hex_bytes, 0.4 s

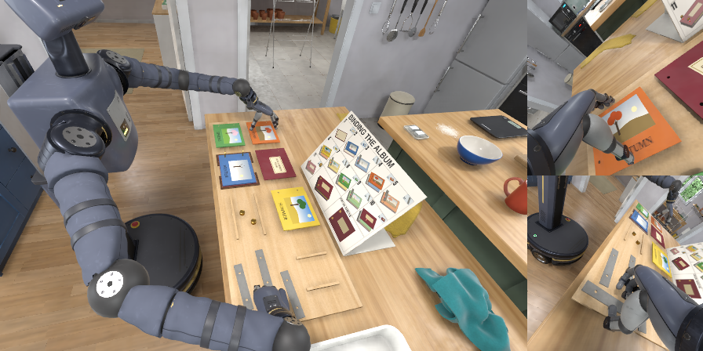R 46 698 199, 0 100 -1, -21 1 98, 20, tips 17 22 106, 17 71 108, 6 44 75, -10 40 66, -21 39 59. L 50 676 998, 1 100 0, -97 1 -23, 96, tips 15 12 123, 21 -106 124, 4 -106 125, -13 -107 122, -28 -104 102. Base. Camera 725, 5 71 71, 100 -7 0

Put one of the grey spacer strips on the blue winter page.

80681191B800800800CAE800800800800800800800800800800800800800800800800800800800800800000800800800800800800800800800800800800800800800800800800
